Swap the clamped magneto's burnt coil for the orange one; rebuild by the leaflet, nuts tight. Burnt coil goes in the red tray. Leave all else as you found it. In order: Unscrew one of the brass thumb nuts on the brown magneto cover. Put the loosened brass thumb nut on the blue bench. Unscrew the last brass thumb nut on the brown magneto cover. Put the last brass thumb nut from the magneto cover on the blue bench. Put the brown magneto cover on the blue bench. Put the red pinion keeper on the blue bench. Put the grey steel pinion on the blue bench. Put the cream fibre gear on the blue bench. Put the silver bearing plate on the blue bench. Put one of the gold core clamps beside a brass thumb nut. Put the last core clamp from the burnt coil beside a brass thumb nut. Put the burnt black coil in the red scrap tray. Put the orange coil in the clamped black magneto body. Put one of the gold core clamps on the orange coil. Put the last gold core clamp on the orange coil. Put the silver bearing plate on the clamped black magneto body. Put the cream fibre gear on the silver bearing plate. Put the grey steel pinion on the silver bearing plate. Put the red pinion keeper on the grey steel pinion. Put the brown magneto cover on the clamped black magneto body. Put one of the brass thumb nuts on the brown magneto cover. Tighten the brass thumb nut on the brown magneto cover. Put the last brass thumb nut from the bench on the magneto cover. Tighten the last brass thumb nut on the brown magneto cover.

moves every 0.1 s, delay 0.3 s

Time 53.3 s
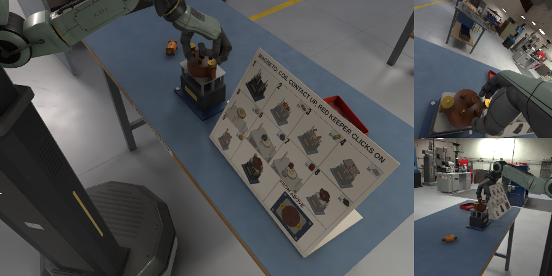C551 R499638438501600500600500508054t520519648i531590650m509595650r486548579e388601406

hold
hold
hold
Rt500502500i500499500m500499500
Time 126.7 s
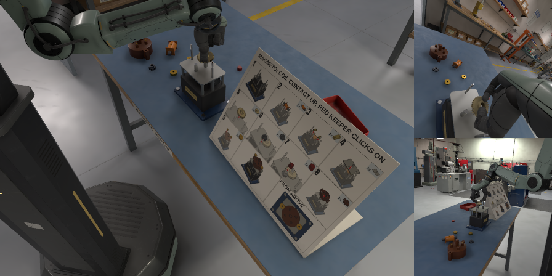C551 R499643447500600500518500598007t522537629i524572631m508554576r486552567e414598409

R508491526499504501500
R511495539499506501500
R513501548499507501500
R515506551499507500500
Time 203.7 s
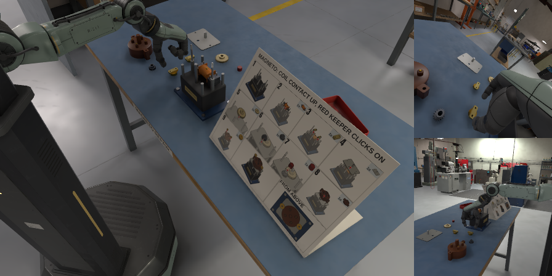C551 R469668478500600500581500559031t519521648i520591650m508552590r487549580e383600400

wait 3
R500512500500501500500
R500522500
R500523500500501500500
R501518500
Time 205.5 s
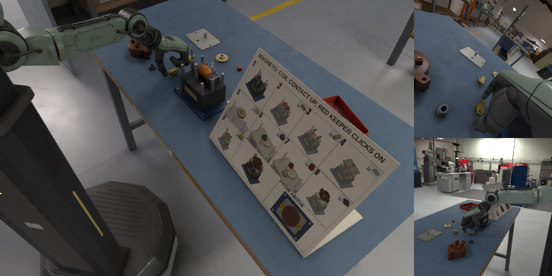C551 R469678478500600500582500557031t519522648i520591650m508552590r487548580e385600401

Ri500494500
Rt500503500i501494500
Rt500504500i501494500
Rt500499500i500498499
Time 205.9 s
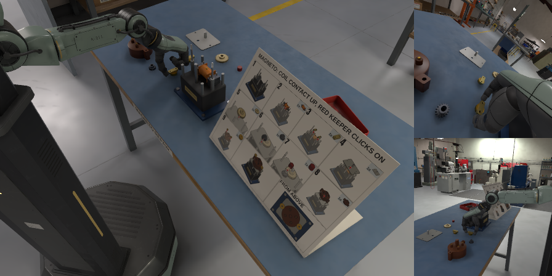C551 R469678478500600500582500557022t520526648i520583650m508552590r487548580e385600401

Rt501506499i501492498m500500499r500500499
Rt501514497i502486496m500500496r500500496
Rt502520496i503482495
Rm500500496r500500496
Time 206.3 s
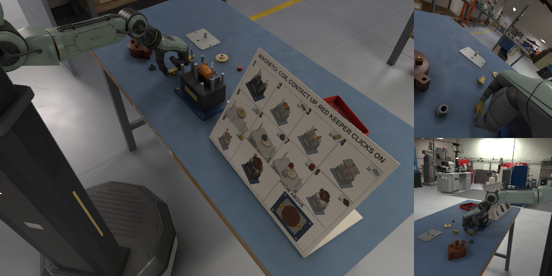C551 R469678478500600500582500557020t519527649i520579650m508552590r487548580e385600401

Rt502520496i503482495m500500496r500500497
Rm500500496r500500497
Rm500500496r500501497
hold
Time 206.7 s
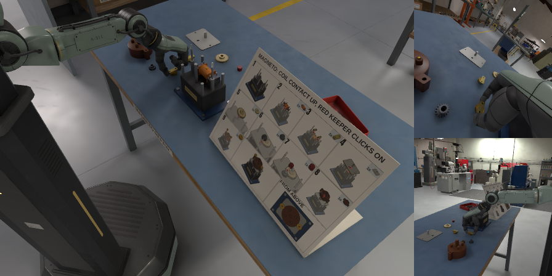C551 R469678478500600500582500557017t520529649i521578650m508552585r487549575e385600401

Ri502480494m500500496r500501497
hold
Rm500501497r500501497
R500498500
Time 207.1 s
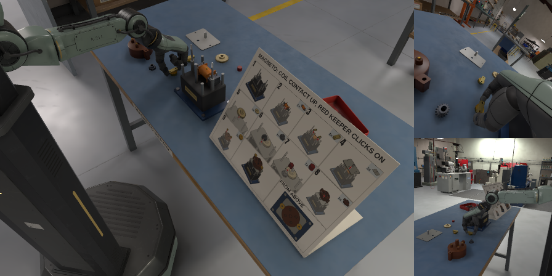C551 R469678478500600500582500557017t520529649i521578650m509552580r487550572e385600401

R500493500
R500489500t502519495i503481494m500501499r500501499
R500486500
R500488500
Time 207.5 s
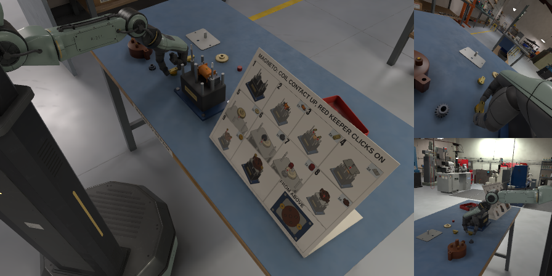C551 R469678478500600500582500557017t520529649i520578650m509553577r486551568e385600401

R500494500
hold
R500500500
hold
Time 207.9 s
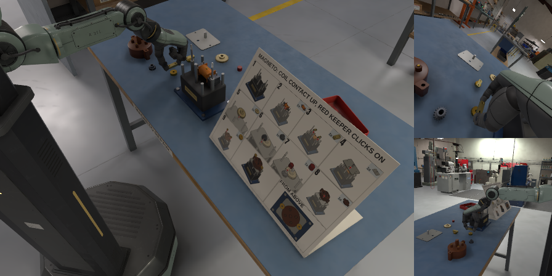C551 R469672478500600500582500557018t520529649i520578650m509554576r486552568e384600400

R500493499
R500481499
R501469499
R503459497
R507453494
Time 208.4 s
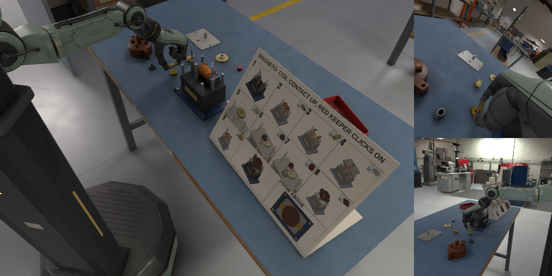C551 R469672478500600500582500557018t520529649i520578650m509554576r486552568e383600400

R510452490
R514455486
R519459482
R524464477
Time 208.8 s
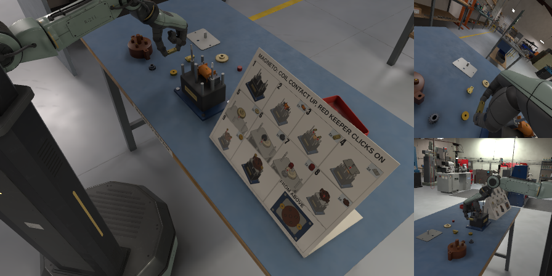C551 R471654476500600500582500557018t520529649i520578650m509554576r486552568e382600400

R529471472
R532479469
R534486467499501500500
R535495465
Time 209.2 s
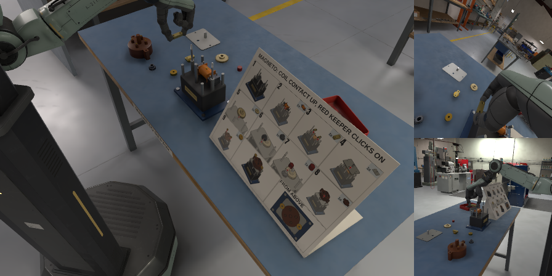C551 R477638469500600500582500557018t520529649i520578650m509554576r486552568e385600403

R534504465
R530514469
R523524477
R515530485
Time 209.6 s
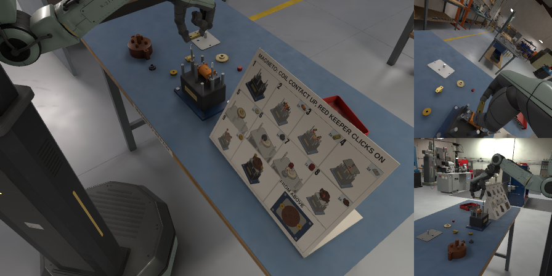C551 R493630453500600500582500557018t520529649i520578650m509554576r486552568e394601407

R509530491
R504527496
R501522499
R500517500
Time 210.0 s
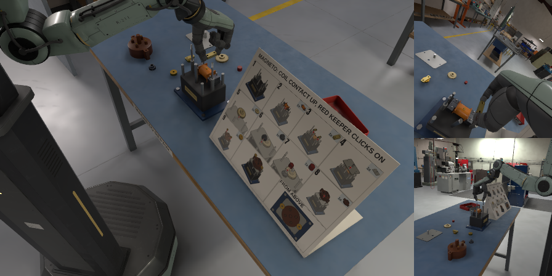C551 R504639442499600500582501557018t520529649i520578650m509554576r486552568e399600408

R500511500
R499506500
hold
hold
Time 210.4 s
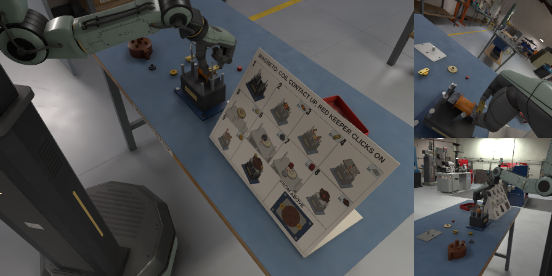C551 R505649441500600500582500557018t520529649i520578650m509554576r486552568e398600408

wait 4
R500500500
hold
hold
R500502500500501500500
R500504500
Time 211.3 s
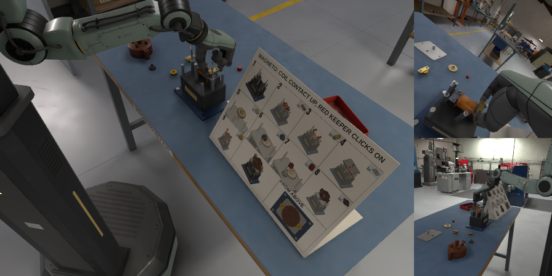C551 R505651441500600500582500557018t520529649i520578650m509554576r486552568e398600408

R500505501
R500504500
R500504500
R500503500
hold
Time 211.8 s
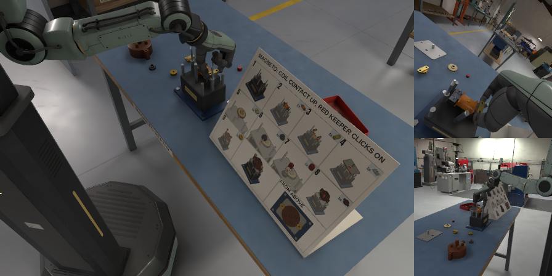C551 R505652441500600500583500556018t520529649i520578650m509554576r486552568e398600408

hold
R500503500
R500506500
hold
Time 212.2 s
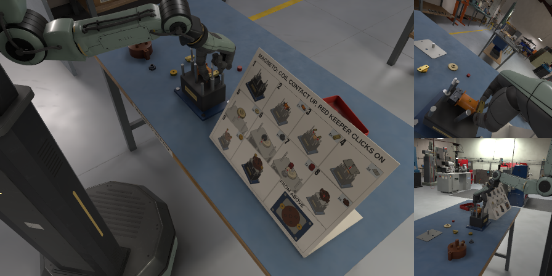C551 R505654441500600500583500556018t520529649i520578650m509554576r486552568e398600408

R500501500
hold
hold
hold
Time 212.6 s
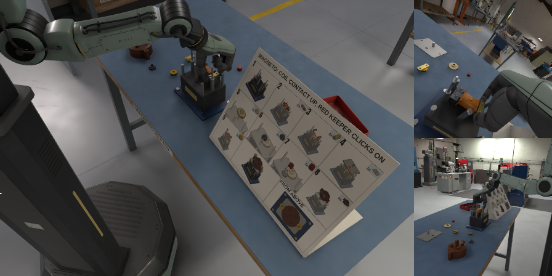C551 R505655441500600500583500556018t520529649i520578650m509554576r486552568e398600408

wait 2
Rt500510498i501491498
Rt500499500i500499500
Ri500501500
hold
Rt501500500i500501500
Rt500499500
Rt500495500i499505500m500500501r500500501
Rt500492499i499511499m500499506r500498505
Rt499494500m500498509r500499506
Rt500498500i500505500m499498509r500499506
Rt500501500m499500507r500499506
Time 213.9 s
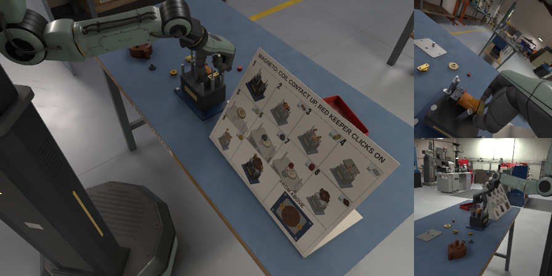C551 R505655441500600500583500556025t520524649i520583650m509554577r486551568e398600408

Rr500498505
R500495500r500499504
R500487500m500500501
R500480500m500500501
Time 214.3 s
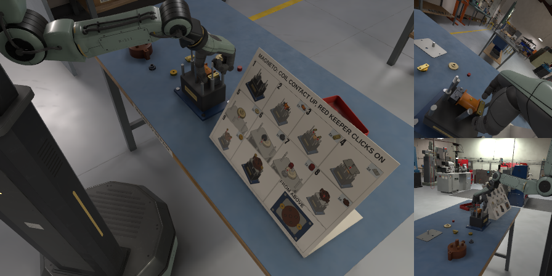C551 R505655441500600500583500556032t520521648i519591650m508552588r487549577e398600408

R499476500
R498469504
R496460512
R492460522500499501500
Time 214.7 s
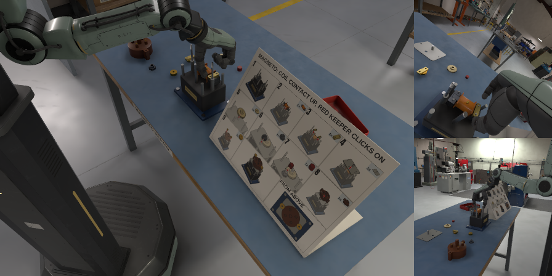C551 R505650441500600500583500556031t520521648i520591650m508552589r487548580e398600408

R487468534
R484480542500499500500
R482491547500499500500
R481499548
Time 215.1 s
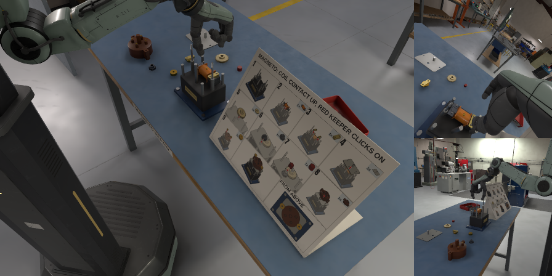C551 R503634446500600500583500556031t520521648i520591650m508552589r486549580e399600408

R481505548501499501500
R482512546501498500500
R483519544
R484527540501499500500
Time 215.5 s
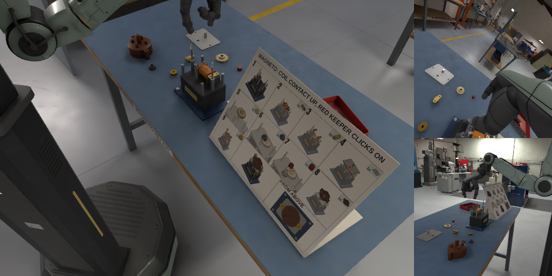C551 R494629469500600499582500557031t520521648i520591650m508552589r486549580e400600411

R486534535
R489539527501499500500
R493542519
R495541512
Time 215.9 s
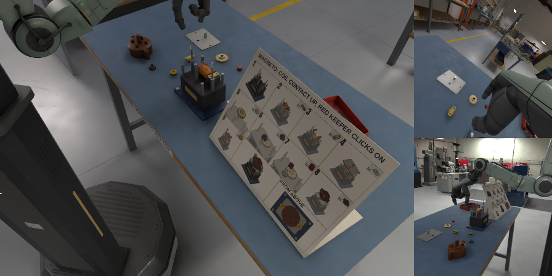C551 R487639488500600499581501558031t520521648i520591650m508552589r486549580e400600414

R497537506501499500500
R499532502
R500526500
R500518499
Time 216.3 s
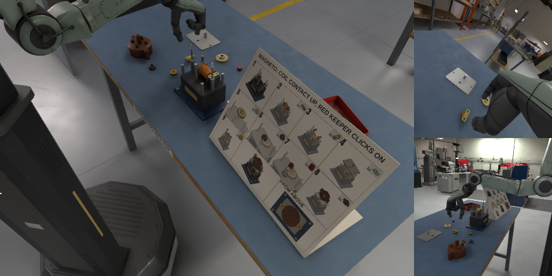C551 R484655496500600499581501559031t520521648i520591650m508552589r486549580e400600415

R500511499
R500506500
R500503500
hold
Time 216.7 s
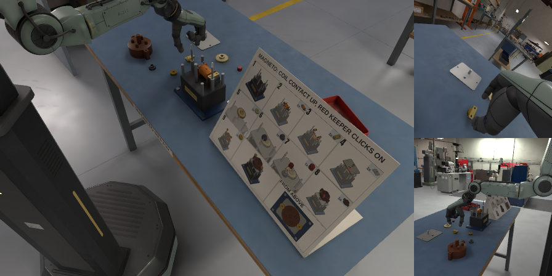C551 R484667496500600499580501560031t520521648i520591650m508552589r486549580e400600416

R500500500
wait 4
R500511500501502500500
R500522500501504500500
R500523500
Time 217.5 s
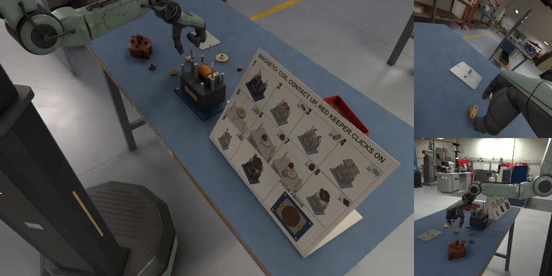C551 R484668496500600500580500560031t520521648i520591650m508552589r486549580e401600416

R500518500
R500510499
R500503499
hold
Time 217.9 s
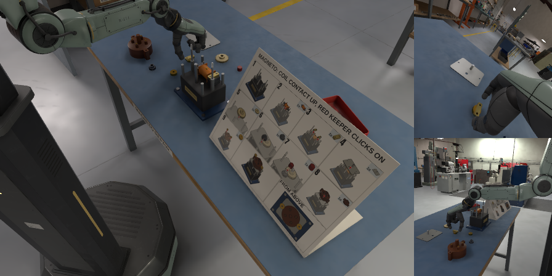C551 R484675496500600500582500557031t520521648i520591650m508552589r486549580e401600417

hold
R500501500
hold
hold
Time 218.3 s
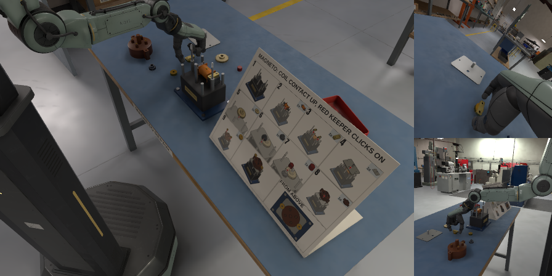C551 R484678496500600500582500557031t520521648i520591650m508552589r486549580e402599417

hold
Rt500501500i500498500
Rt500505500i500495500
Ri500495500
Ri500495500
Rt499503500i500495500
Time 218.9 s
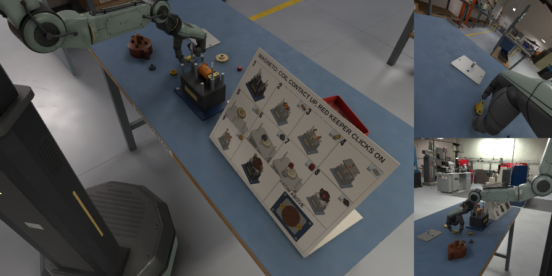C551 R484678496500600500582500557030t520522648i520590650m508552589r486549580e402599417

Rt499503500i500495500
Rt500503500i501495500
Rt500504500i500494500
Ri500494500
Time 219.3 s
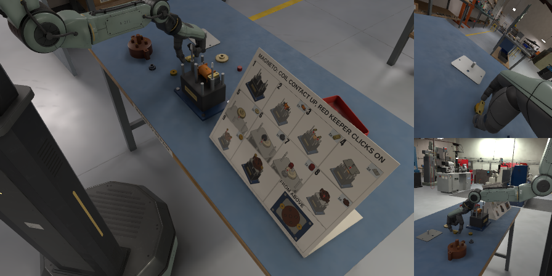C551 R484678496500600500582500557022t519527648i520584650m508552589r486549580e402599417

Ri500496499
Rt501510498i502489497m500500497r500500497
Rt502518496i503483495m500500496r500500496
Rt502519495i503483495
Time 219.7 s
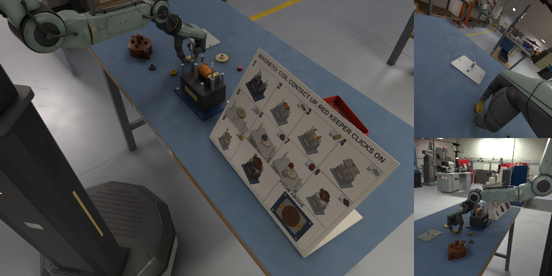C551 R484678496500600500582500557019t519528649i520580651m508552589r486549580e402599417

Rt502520495i503481494m500500496r500500497
Rm500500496r500500497
Rm500500496r500500497
Rm500500496r500501497
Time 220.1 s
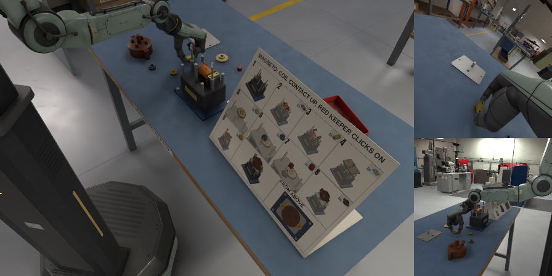C551 R484679496500600500582500557017t519530648i521579650m508553585r487549576e402599417

Rm500500496r500501497
hold
R500499500m500501497r500501497
R500495500
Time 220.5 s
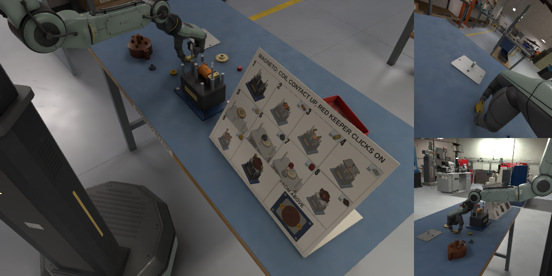C551 R484679496500600500582500557017t519530648i521579650m508553580r486549572e402599417

R499491500
R499487500r500501499
R500486500
R501490501
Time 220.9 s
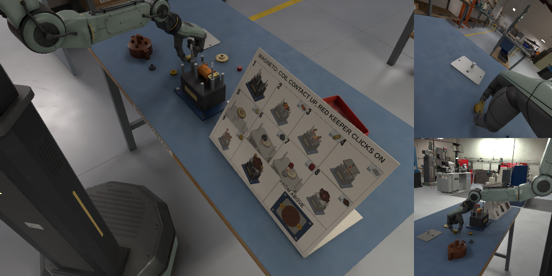C551 R484677496500600500582500557017t519530648i521579650m508554576r486550568e401599417

hold
hold
hold
R500488499
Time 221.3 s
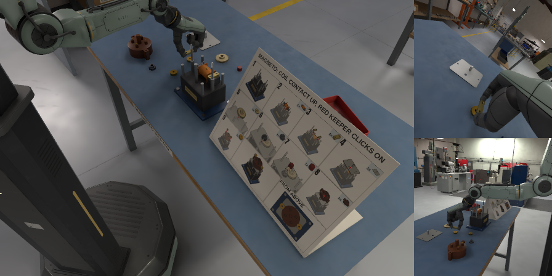C551 R484672496500600501582500557017t519530648i521579650m508554576r486551568e401600416

R500474499
R500462497
R501455494499501500500
R503453491
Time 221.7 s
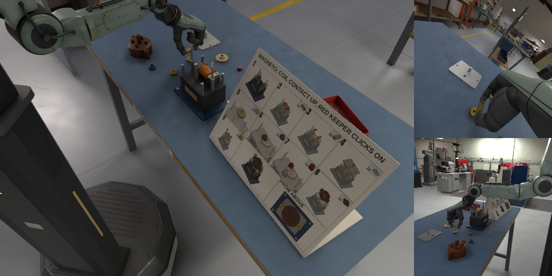C551 R484669496500600501582500557017t519530648i521579650m508554576r486551568e400600416

R504453487
R506456480
R508460474500501501500
R510467467
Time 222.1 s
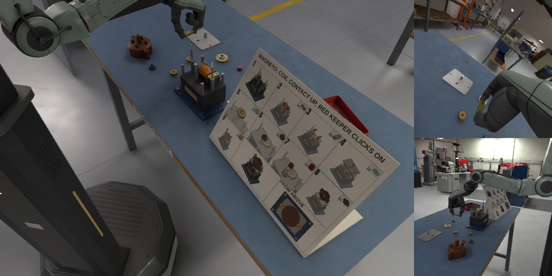C551 R484652494501600500583499556017t519530648i521579650m508554576r486551568e399600414

R511474461499501500500
R512484456
R513492453
R514498453499501500500
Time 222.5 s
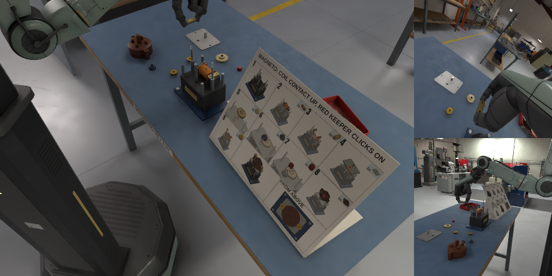C551 R488632481500600501583499555017t519530648i521579650m508554576r486551568e398600412

R512504456
R507519472
R503533490
R501536499499501500500t503520495
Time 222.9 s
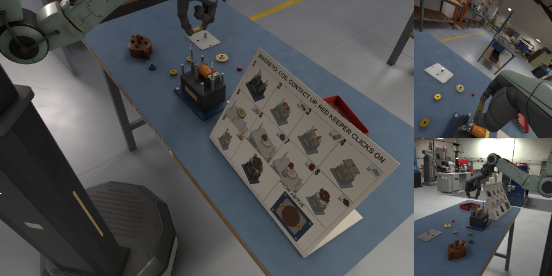C551 R494629460501600501584499554017t519530648i521579650m508554576r486551568e396600409

R500532501
R499526501
R499519500
R500513500
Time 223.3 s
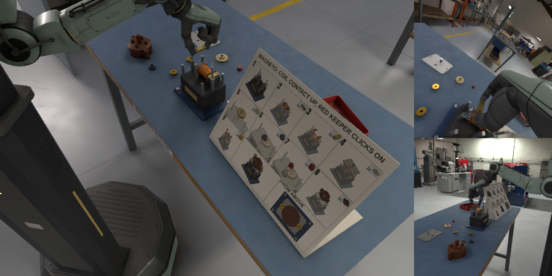C551 R495643455500600500584500554017t520530648i521579650m508554576r486551568e393601407

R500508500
hold
R500501500
hold
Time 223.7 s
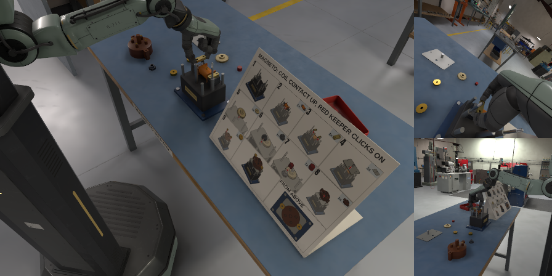C551 R495650455500600500584500554017t520530648i521579650m508554576r486551568e391601407

hold
hold
R500500500
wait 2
R500502500500499500500
R499503500
R499504500
